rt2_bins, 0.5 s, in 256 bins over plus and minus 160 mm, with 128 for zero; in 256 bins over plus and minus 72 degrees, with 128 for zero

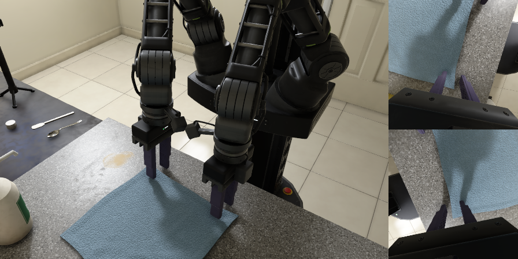R 556 -20 931, 7 0 -100, 100 -7 7, 36. L 567 167 932, 7 0 -100, -100 7 -7, 36. Camera 976 359 1496, -65 -43 -62, -55 83 1

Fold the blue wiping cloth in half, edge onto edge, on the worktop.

0 128 128 122 128 128 128 188 129 128 122 128 128 128 188
